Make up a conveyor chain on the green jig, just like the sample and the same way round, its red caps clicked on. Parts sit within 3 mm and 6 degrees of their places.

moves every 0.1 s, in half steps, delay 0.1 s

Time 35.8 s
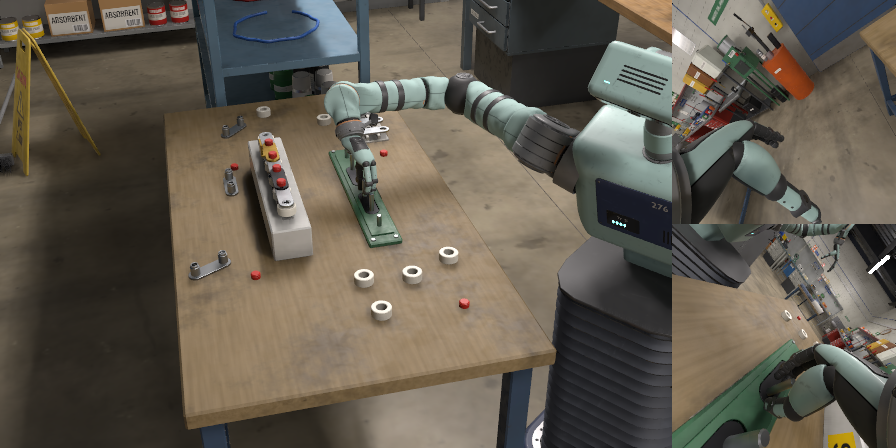C532 R505723644495599484537487408025t513521605i520558606m506558605e564689693 L621666470499600501568500573081t513510603i518411604m503410605e698662477

R501450501501500499500
R503444500507500499500
R503448497513500496500
R503460497519500493500
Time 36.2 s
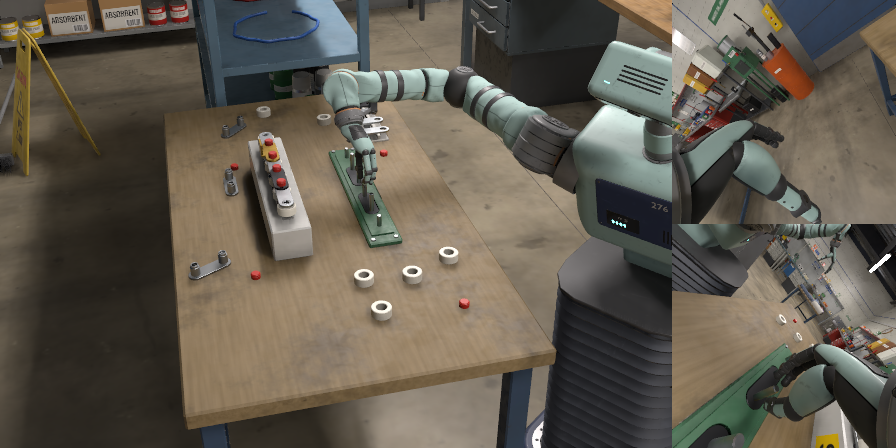C532 R505715645495599487537489408025t513521605i520558606m506558605e563684692 L621666470499600501568500573081t513510603i518411604m503410605e698662477

R501472499521500494500
R501484499514500495500
R501492499504500499500
hold
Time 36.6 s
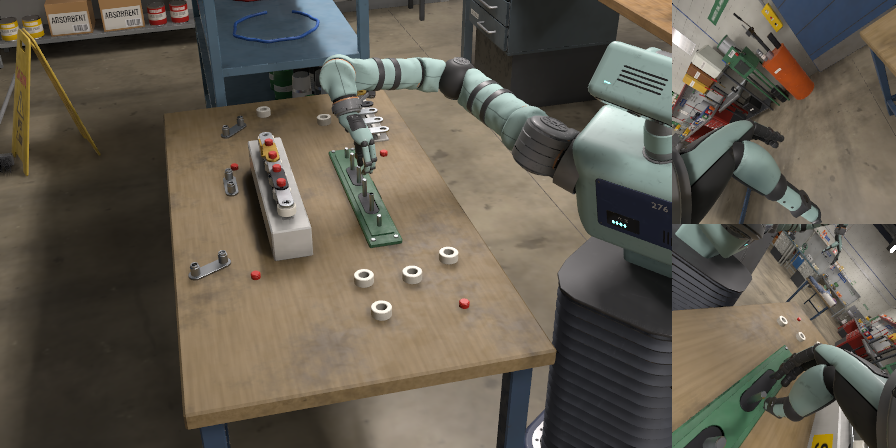C532 R505709644500600500537500407025t513521605i520558606m506558605e560679690 L621666470499600501568500573081t513510603i518411604m503410605e698662477

hold
hold
B499494498
B497484495
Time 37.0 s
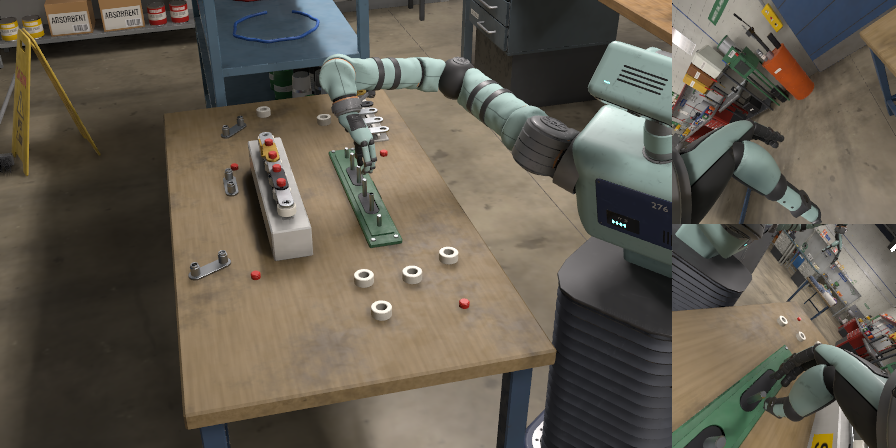C532 R505709645499600500537500407025t513521605i520558606m506558605e560679690 L621666470499600501568500573081t513510603i518411604m503410605e698662477

B494473491
B492463487
B490454484
B488447482
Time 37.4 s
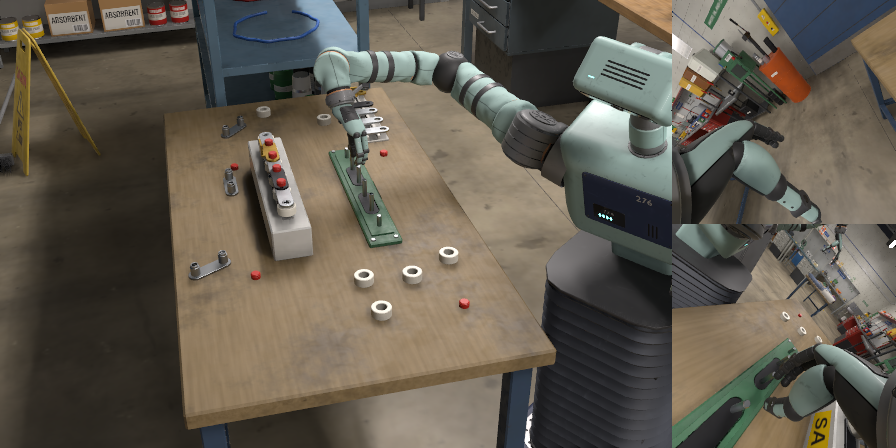C532 R500709657499600500535500406025t513521605i520558606m506558605e556679701 L611666479499600501570500571081t513510603i518411604m503410605e688662485

B486442481
B486438479
B486436478
B486437479
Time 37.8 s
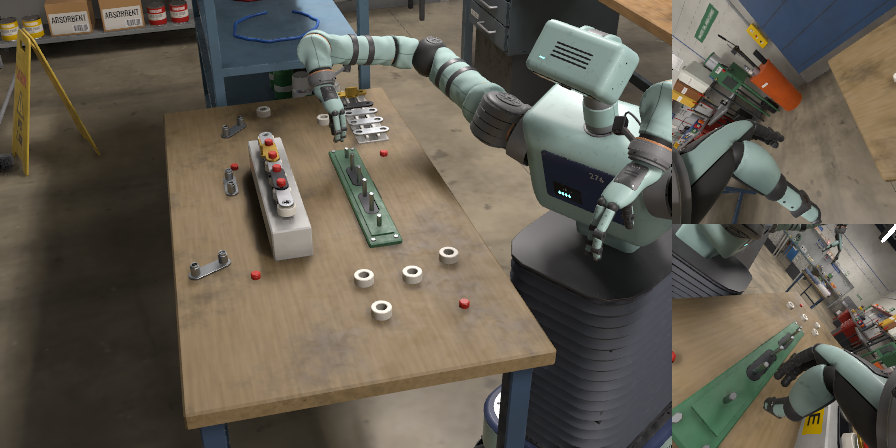C532 R489709688499600500529500404025t513521605i520558606m506558605e547679729 L589666504499600501574500567081t513510603i518411604m503410605e666662505

B486440480
B487444481
B489451483
B491459486
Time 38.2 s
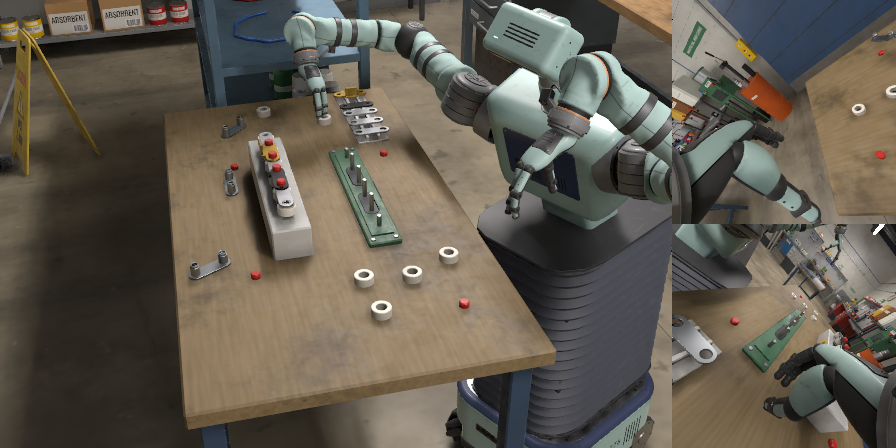C532 R478709722499600500523500403025t513521605i520558606m506558605e540679758 L567666532499600500578500563081t513510603i518411604m503410605e645662528

B493469489
B496479493
B498490497
hold
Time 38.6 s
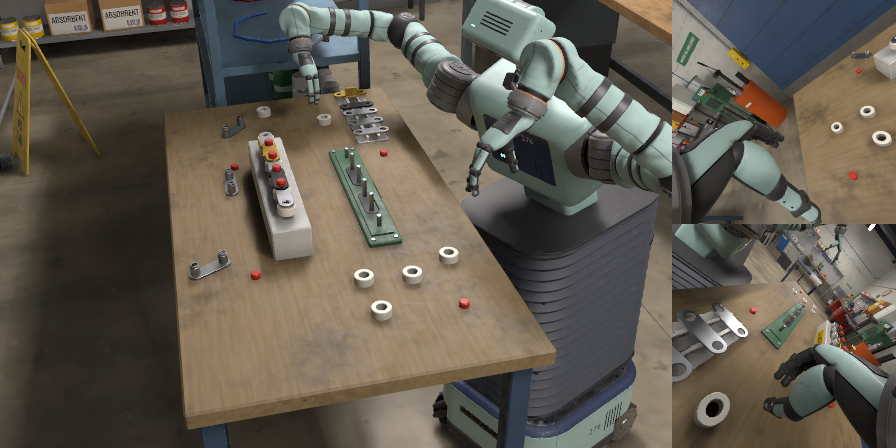C532 R474709740499600500520500402025t513521605i520558606m506558605e536679774 L557666548499600500580500560081t513510603i518411604m503410605e634662540

hold
hold
hold
hold
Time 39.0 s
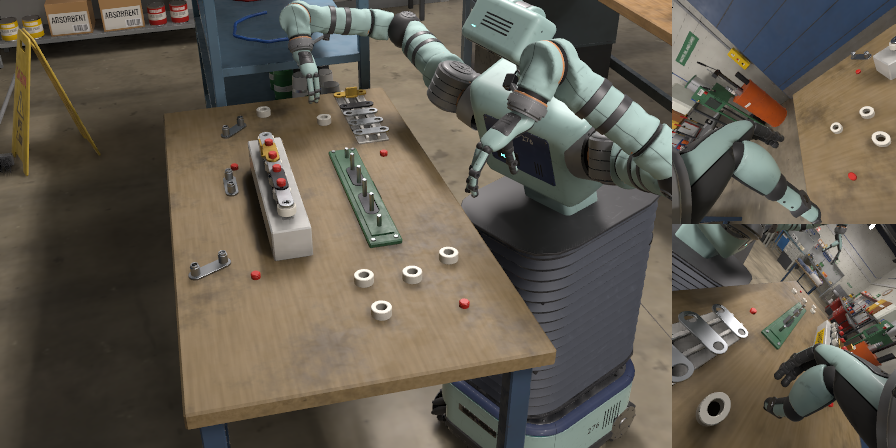C532 R474709740499600500520500402025t513521605i520558606m506558605e536679775 L557666547499600501580500560081t513510603i518411604m503410605e633662541

hold
R504496499
hold
hold
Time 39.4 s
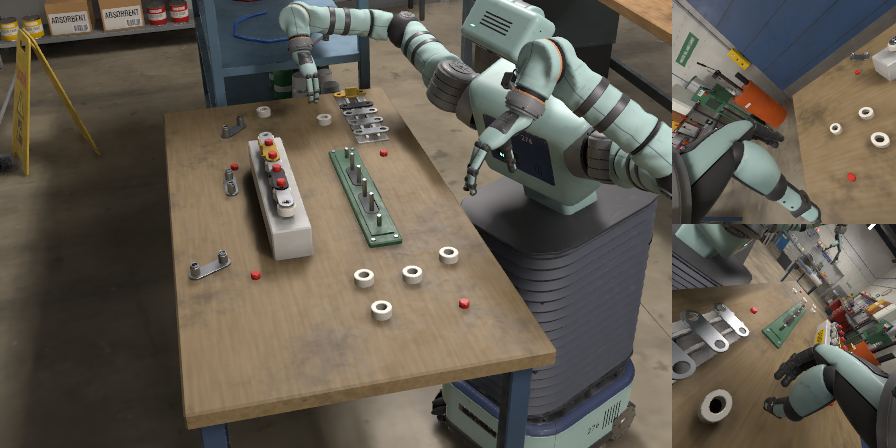C532 R474709741499600500520500402025t513521605i520558606m506558605e536679775 L556666548499600501580500560081t513510603i518411604m503410605e633662541

R489480483
R473464462t500499500i500501500m500501500
R457464439
R444468423t500498500
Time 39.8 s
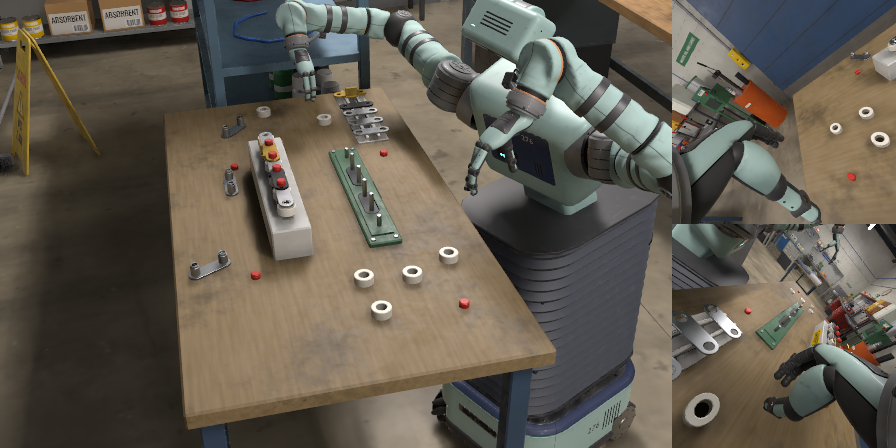C532 R471705737499600500520500402025t513521605i520558606m506558606e532677773 L557666548499600501580500560081t513510603i518411604m503410605e633662541

R437470416i500501500m500501500
R436472412t500498500i500502500m500502500
R436478412
R436486412t500498500
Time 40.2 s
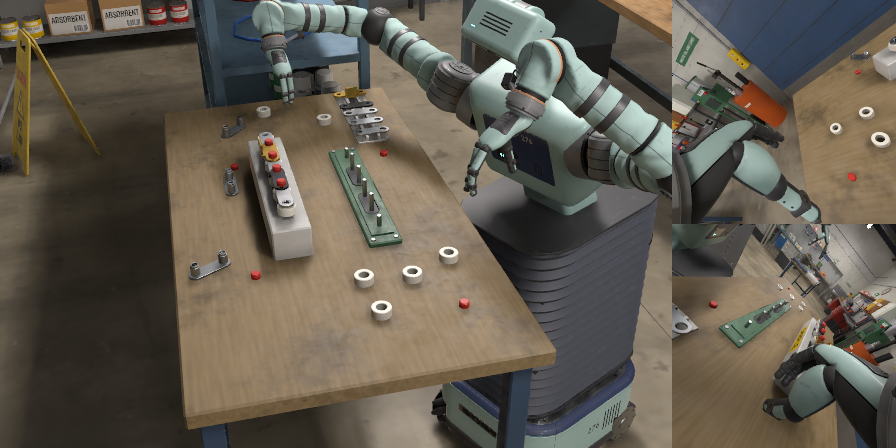C532 R458700718500600500520500402028t513519605i520560606m506560606e517671763 L556666548499600501580500560081t513510603i518411604m503410605e633662541

R436492412500500503500
R435496413t500498500i500501500m500501500e433480415
R435506416
R436514417500500503500i500502500m500502500
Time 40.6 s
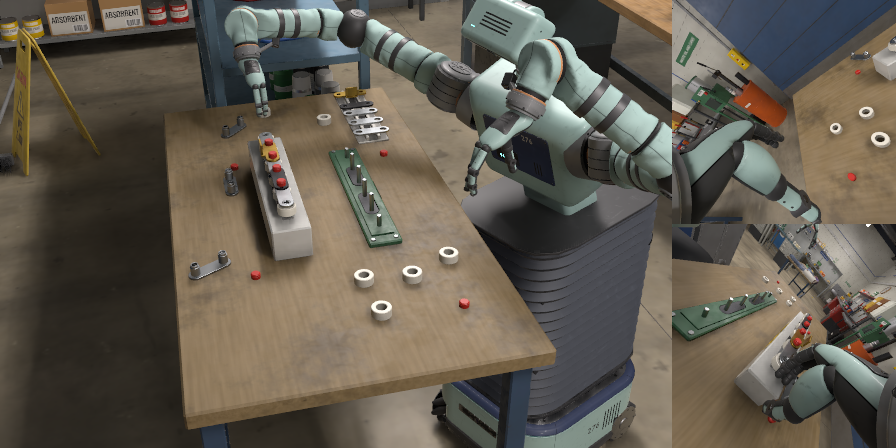C532 R443698699500600500520500402031t513517605i520561606m506561606e502667747 L556666548499600501580500560081t513510603i518411604m503410605e633662541

R443528422t500499500
R450538429
R462548448
R474554464
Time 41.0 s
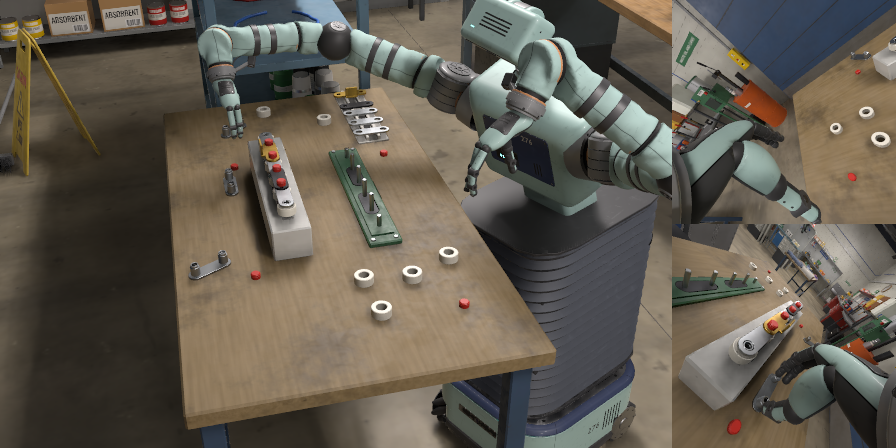C532 R431705681500600500520500402034t513516605i520563606m506563606e491668726 L556666548499600501580500560081t513510603i518411604m503410605e633662541

R485552478
R493544490
R499530496
R500520497
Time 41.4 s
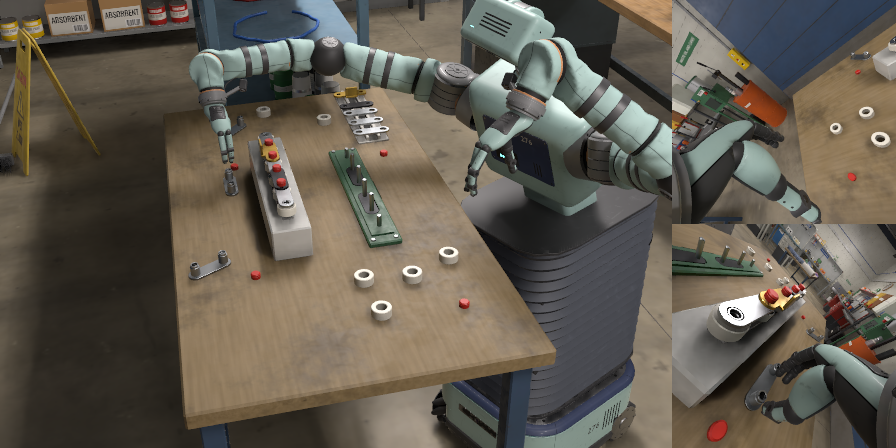C532 R426716676500600500520500402034t513516605i520563606m506563606e487674720 L557666548499600501580500560081t513510603i518411604m503410605e634662541

hold
hold
hold
hold
hold
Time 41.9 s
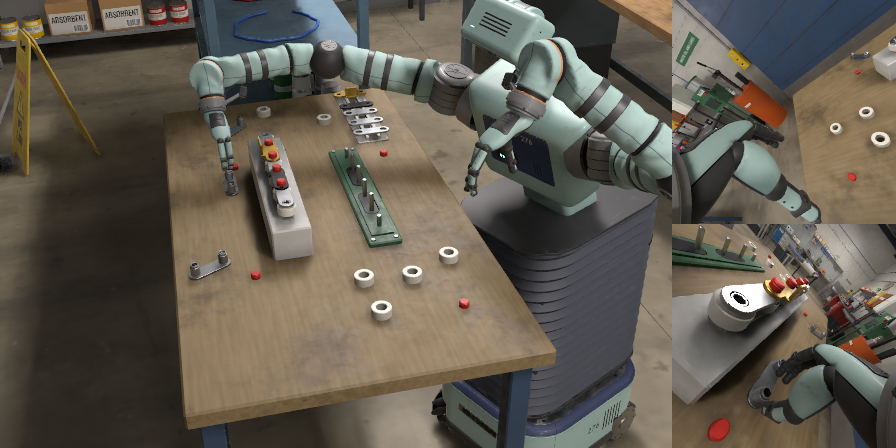C532 R426719675499600500520500402034t513516605i520563606m506563606e487675719 L557666548499600501580500560081t513510603i518411604m503410605e634662541

R506498500
hold
R504496502
hold
hold
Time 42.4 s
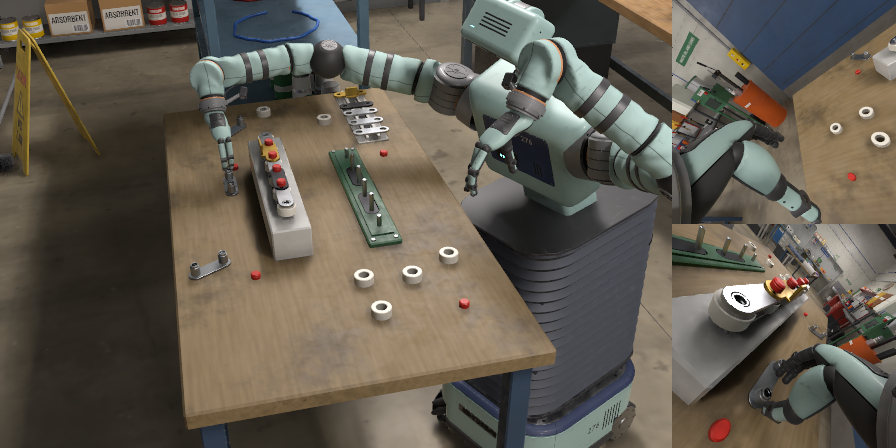C532 R426719675499600500520500402034t513516605i520563606m506563606e487675720 L557666548499600501580500560081t513510603i518411604m503410605e634662541

hold
R506502500t500503500i500498500m500498500
R508508500t500508499i499496499m500496499
R507516502t500502500i500498500m500498500
R504522502t500507499i500496499m500496499
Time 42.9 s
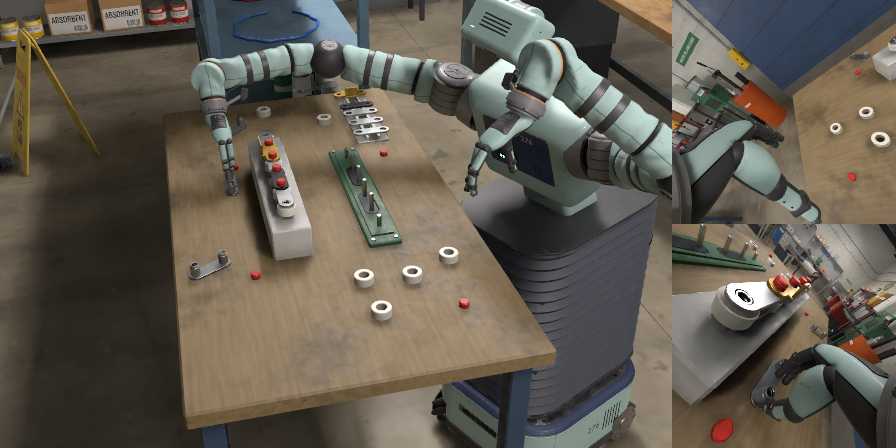C532 R426721675499600500520500402028t513520604i520560605m506560605e487675721 L557666548499600501580500560081t513510603i518411604m503410605e634662541

R503524500t500499500i500499500m500499500
R503522500
R506516500
R506508500
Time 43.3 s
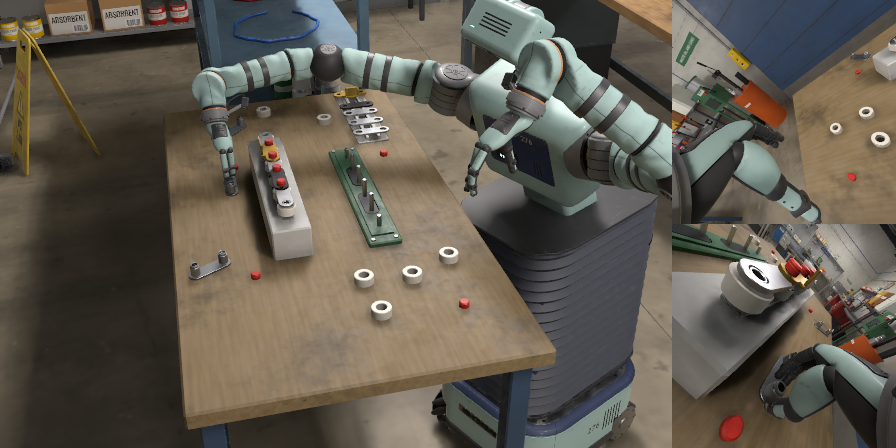C532 R426727675499600500520500402026t513521604i520559605m506559605e487678721 L556666548499600501580500560081t513510603i518411604m503410605e634662541

hold
R504498499
Rt500502500i500498500m500498500
Rt500504500i500496500m500495500
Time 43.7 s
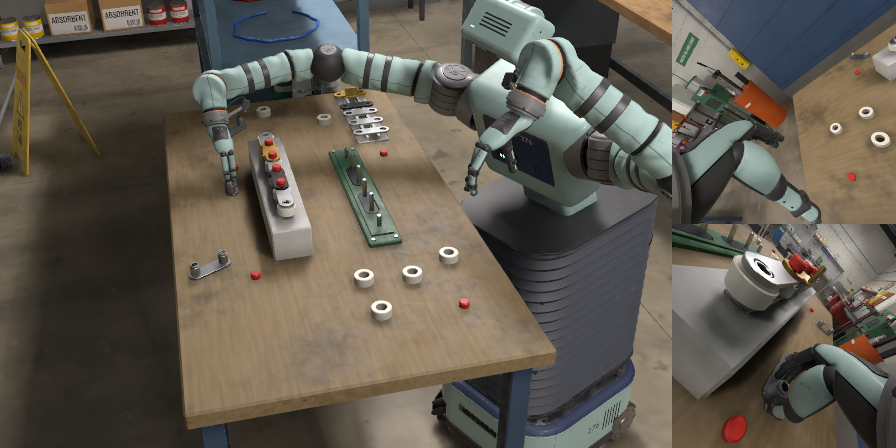C532 R426728675499600500520500402026t513520604i520559605m506559605e487678722 L557666548499600501580500560081t513510603i518411604m503410605e634662541

Ri500496500
Rt500504500i500496500m500495500
Rt500503500i500496500m500495500
Rt500503500i500496500m500495500
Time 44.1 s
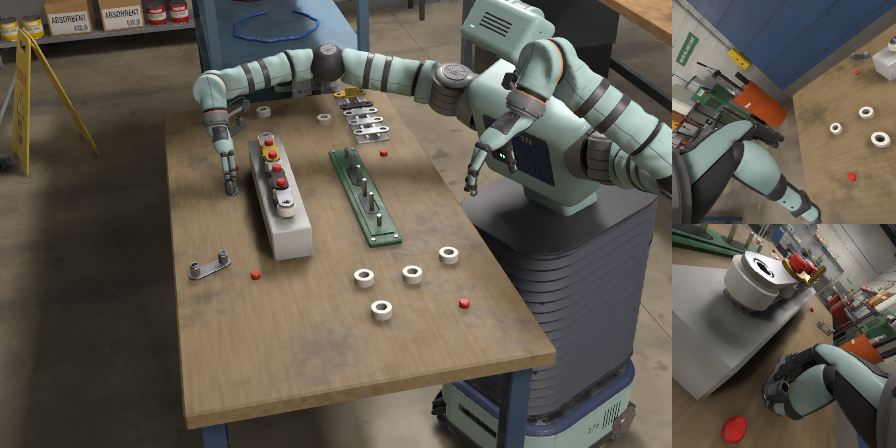C532 R426728675499600500520500402017t513524604i520554605m506553605e487678722 L557666548499600501580500560081t513510603i518411604m503410605e634662541

Rt500499500i500496500m500497500
Ri500496500m500500499
Ri500495500
Rt500504499i500499499m500498499
